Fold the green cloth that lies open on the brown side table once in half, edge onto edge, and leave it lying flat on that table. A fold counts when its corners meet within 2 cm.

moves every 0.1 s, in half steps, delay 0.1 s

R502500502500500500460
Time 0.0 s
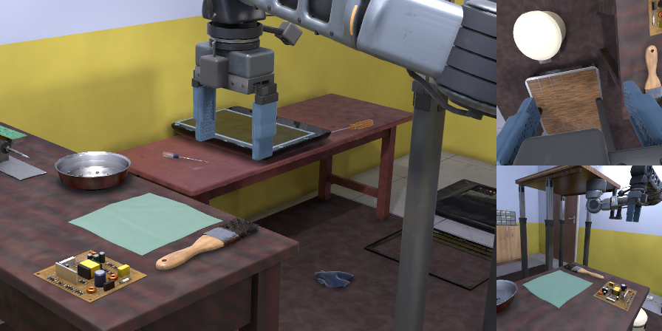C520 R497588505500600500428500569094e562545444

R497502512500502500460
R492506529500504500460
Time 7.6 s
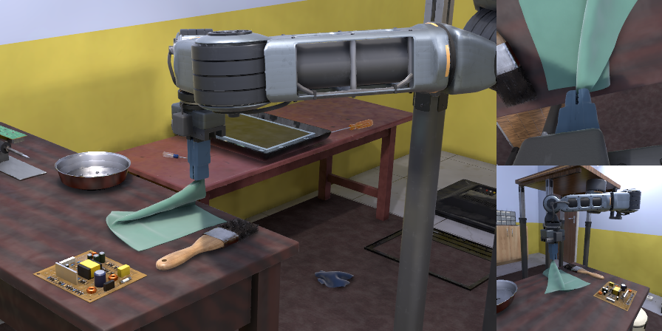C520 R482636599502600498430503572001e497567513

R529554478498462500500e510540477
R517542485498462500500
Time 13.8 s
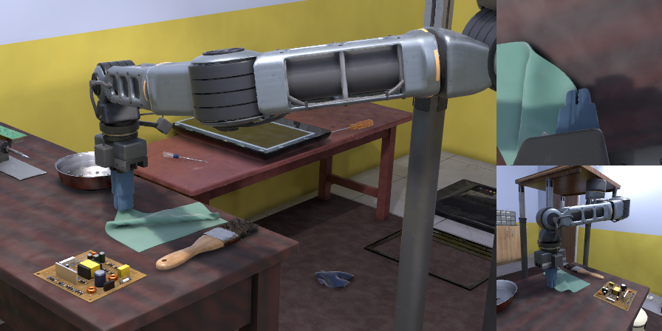C520 R447647596502600497433503575001e496573525

R529430452502528500500
R532440444502528500508
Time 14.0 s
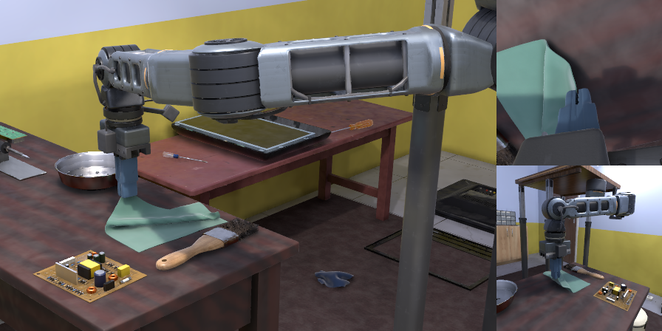C520 R449639592501600498442503581002e496568519

R533458432500528500500
R531482426500528500500
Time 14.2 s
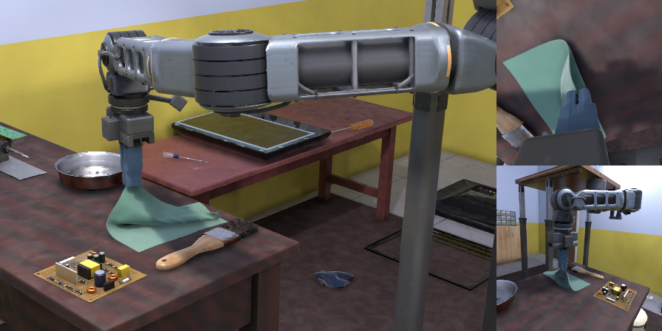C520 R453632586501600499451502587002e498564511

R527510424502528498500
R521532428500528498500
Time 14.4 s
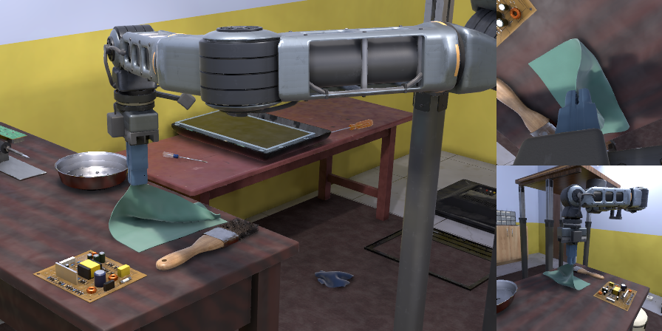C520 R456630578500600498461502592002e501562502

R516548439500528500500
R513556451502528500500
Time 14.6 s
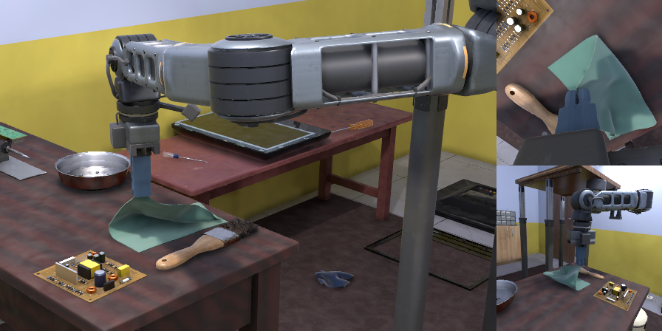C520 R458633570501600499471502596002e504564495

R510560463502528500500
R506558476500526502500
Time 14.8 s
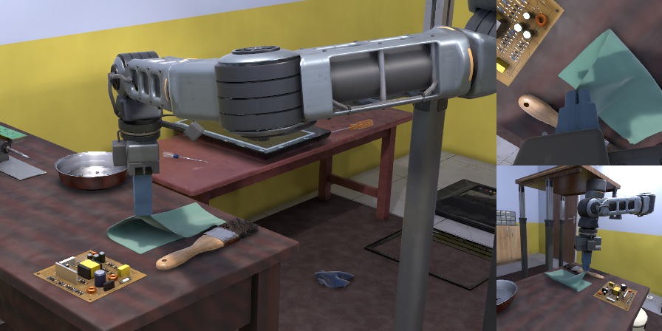C520 R460641563501600499484501599002e507569488

R503546486500526502500
R502532494502526500500
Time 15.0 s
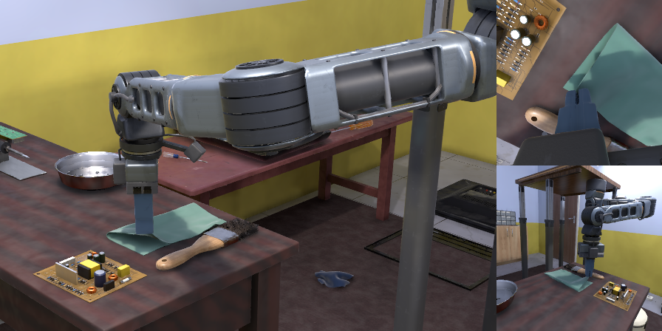C520 R460646561500600499492501600002e508570488

R502516498500516500500
hold
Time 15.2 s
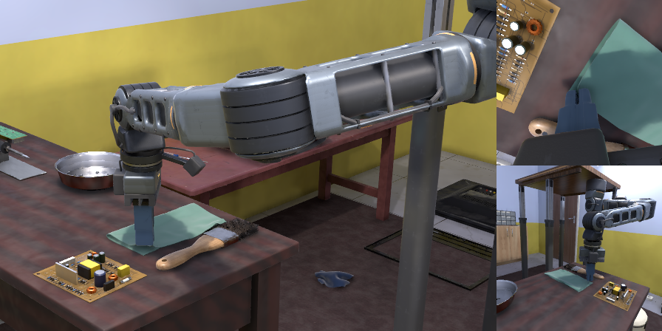C520 R460650560500600500504500600002e508572487

hold
hold
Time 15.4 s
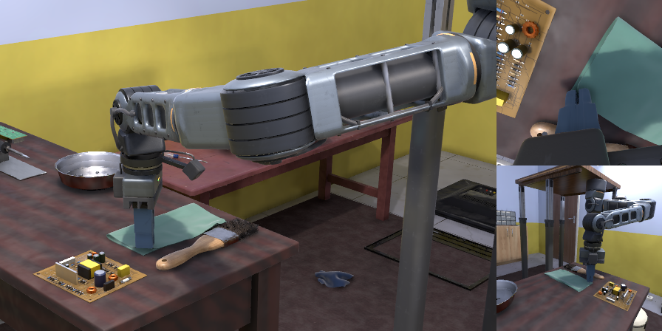C520 R460650560500600500504500600002e508572487

hold
hold
R500500502
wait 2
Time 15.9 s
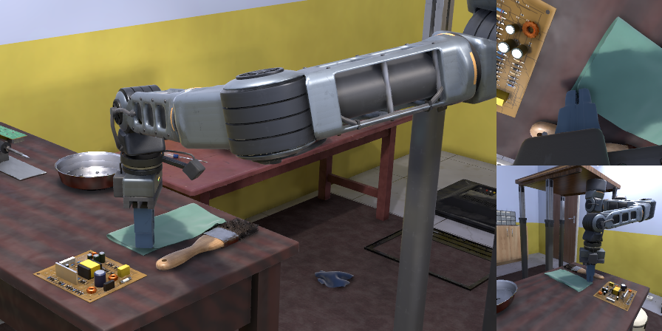C520 R460650560500600500504500600002e508572487

hold
R502502502500500500516
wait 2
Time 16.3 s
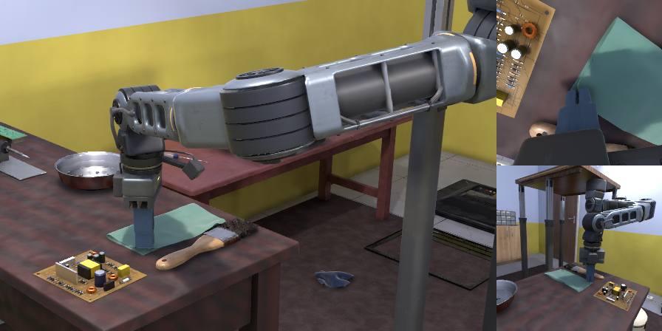C520 R460650560500600500504500600002e508572488

R500500500
hold
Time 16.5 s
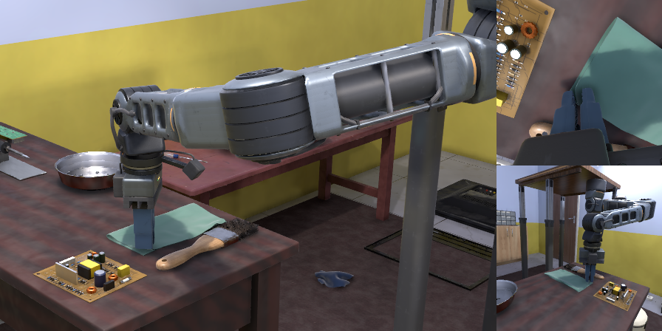C520 R460650560500600500504500600013e508572488

hold
R502492500500498500500
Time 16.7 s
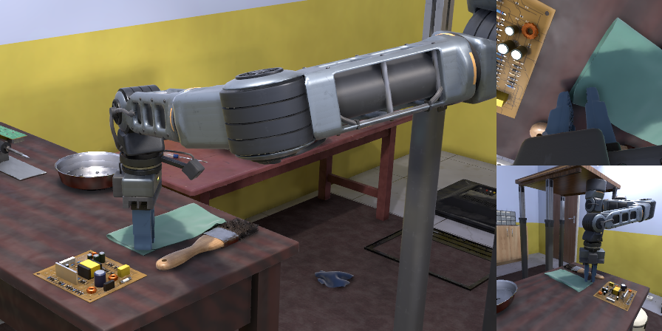C520 R460650560500600500504500600018e508572488

R502476500500492500500
R507456508500486502500
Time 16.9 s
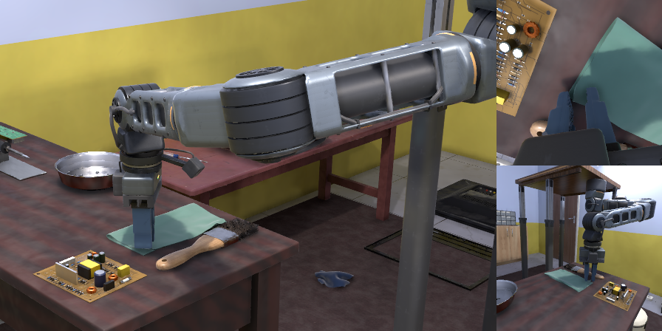C520 R460649560500600500503500600018e508572487

R511440519500480502500
R516432535500474500500e491470513
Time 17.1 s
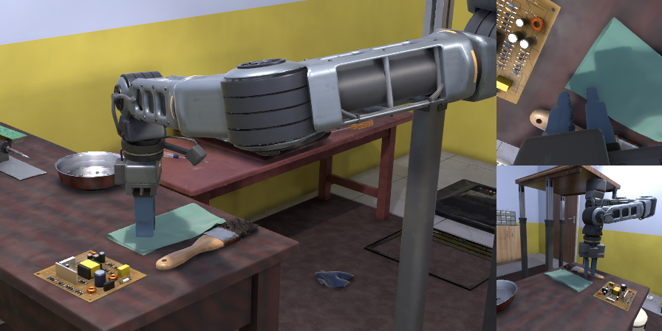C520 R461643561500600500496500600018e508569487

R524432553500470498500
R531438566500468500500
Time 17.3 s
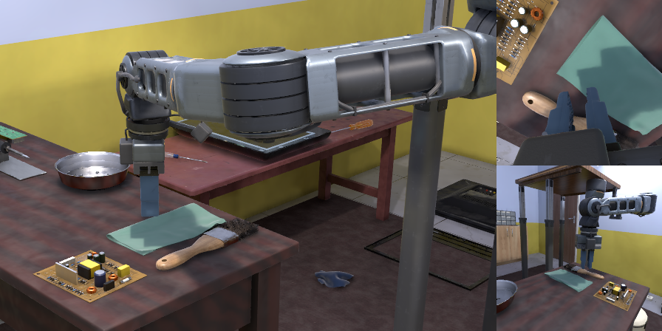C520 R463635566500600500485500599018e507566488

R533444576500468500500
R536452582500468500500
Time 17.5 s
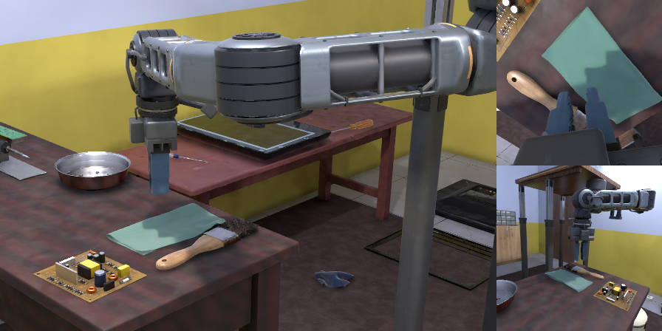C520 R467627576500600500470500595018e504561494

R538458584500466500500
R538464586500466500500
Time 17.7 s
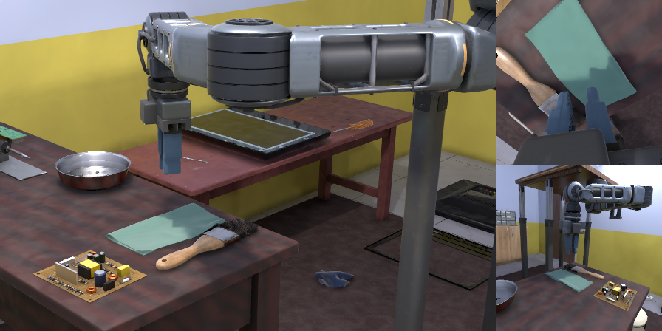C520 R470623583499600500461500592018e502559497

R538468586500468500500
R536472582500470500500
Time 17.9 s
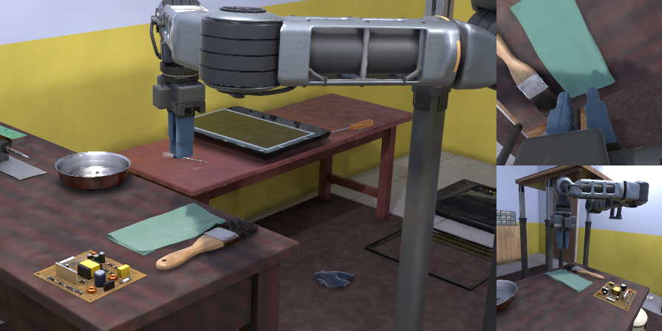C520 R475618595499600500447500585018e499555508

R531478572500474500500
R524484557500480500500
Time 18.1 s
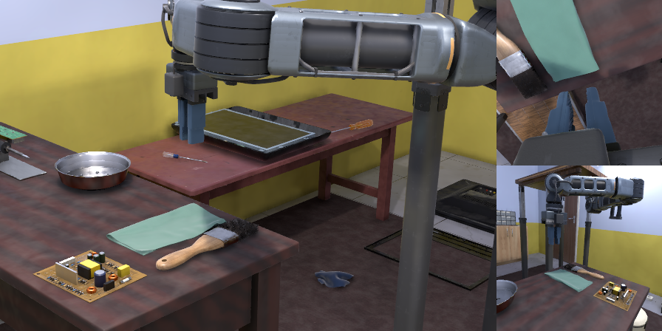C520 R478616601500600500440500580018e498554512

R517490541500486500500
R512494523500492500500
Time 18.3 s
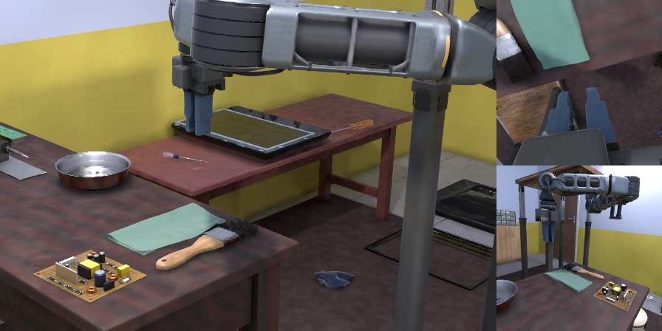C520 R480614607500600500434500575018e496553520

R507498510
hold
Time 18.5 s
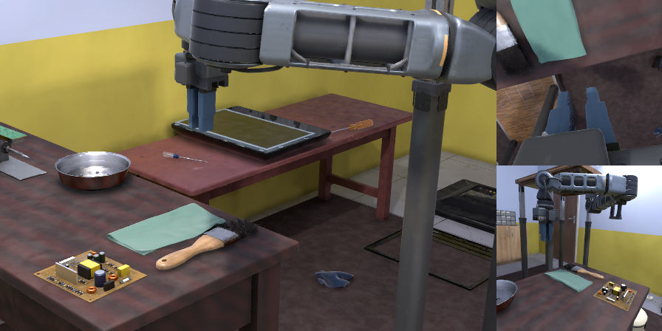C520 R481614609500600500433500574018e496552521

hold
hold
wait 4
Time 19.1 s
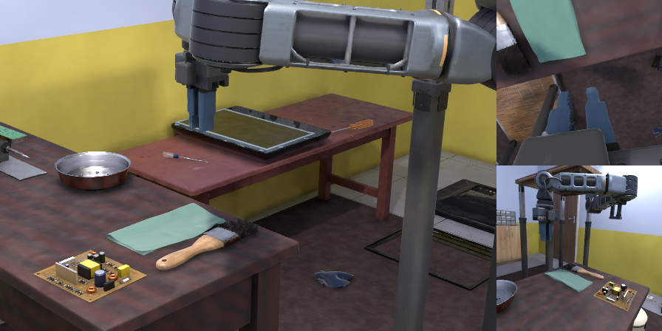C520 R481614609500600500433500574018e496552521

R502502498500498500540
R502502498500498500540
R502500500500500500540
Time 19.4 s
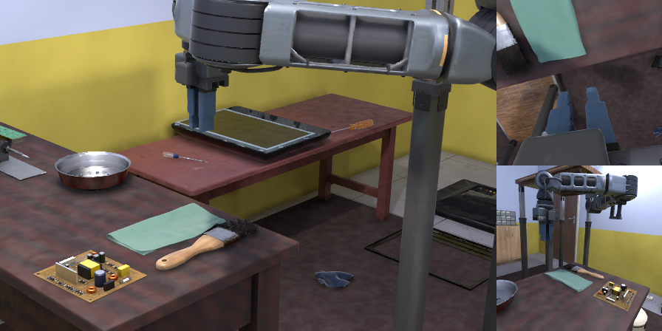C520 R481614608500600500433500574018e496552520

R502500502500500500540
R502500502500500500540
